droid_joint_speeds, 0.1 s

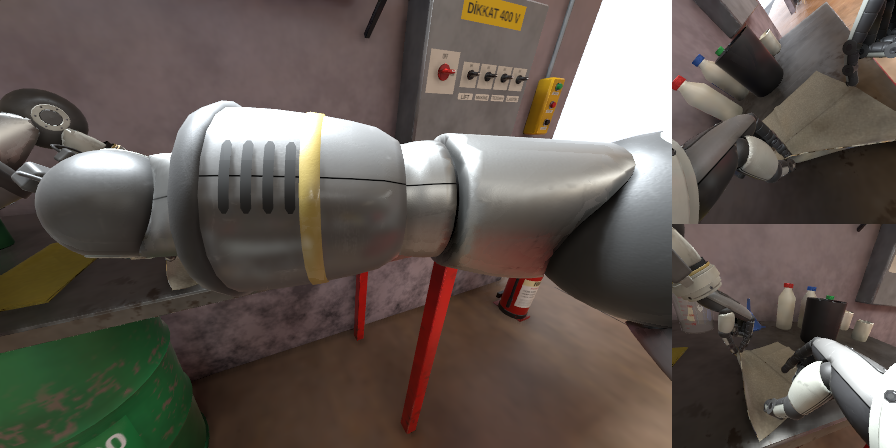R joints 157 -18 -86 94 -133 72 -56, 586 362 971, 8 62 -78, 97 14 21, 26, tips 12 13 105, 12 66 106, 6 36 62, -8 33 55, -18 33 50. L joints -3 86 81 101 98 -84 -8, 632 487 956, -5 1 -100, -96 28 5, 0, tips 12 -34 104, 14 -46 104, 6 -37 52, -9 -36 47, -18 -35 43. Torso joints 28. Head 24 24. Camera 406 38 1132, 84 37 -41, 41 -91 0

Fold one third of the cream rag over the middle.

[0.00, 0.00, 0.00, 0.00, 0.00, 0.00, 0.00, 0.68, 0.000, 0.000, 0.000, 0.000, 0.000, 0.000, 0.000, 0.000, 0.000, 0.000, 0.000, 0.000, 0.000, 0.000, 0.000, 0.00, 0.00, 0.00, 0.00, 0.00, 0.00, 0.00, 1.00, 0.000, 0.000, 0.000, 0.000, 0.000, 0.000, 0.000, 0.000, 0.000, 0.000, 0.000, 0.000, 0.000, 0.000, 0.000, 0.000, 0.00, 0.00]
